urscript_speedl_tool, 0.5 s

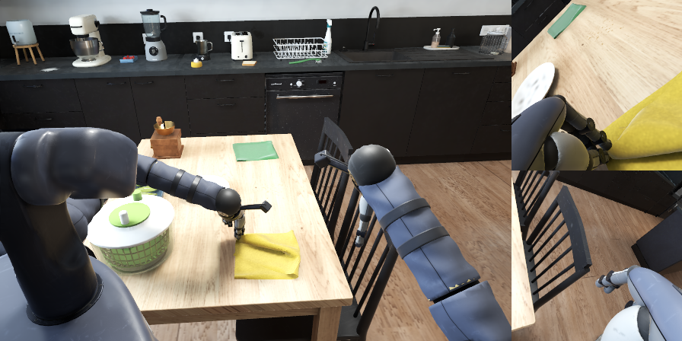R 242 465 576, 0 100 0, 66 0 75, 96, tips 15 -12 123, 24 105 124, 6 106 125, -10 40 66, -21 39 60. L -63 705 848, 0 100 1, -4 1 -100, 0, tips 14 -41 125, 24 -50 126, 6 -47 126, -10 -40 63, -21 -39 57. Camera 1488, -1 49 87, 100 1 0

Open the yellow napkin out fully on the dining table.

speedl(in_tool([0.000, 0.000, 0.000, 0.00, 0.00, 0.00]), a=5) # right
rq_move(0) # right
set_thumb([0.000, 0.000, 0.000]) # right
set_index([0.000, 0.000, 0.000]) # right
set_middle([0.000, 0.000, 0.000]) # right
set_ring([0.000, 0.000, 0.000]) # right
set_little([0.000, 0.000, 0.000]) # right
speedl(in_tool([0.001, 0.000, -0.006, 0.00, 0.00, 0.00]), a=5) # left
rq_move(255) # left
set_thumb([0.000, 0.000, 0.000]) # left
set_index([0.000, 0.000, 0.000]) # left
set_middle([0.000, 0.000, 0.000]) # left
set_ring([0.000, 0.000, -0.009]) # left
set_little([0.000, -0.002, -0.008]) # left
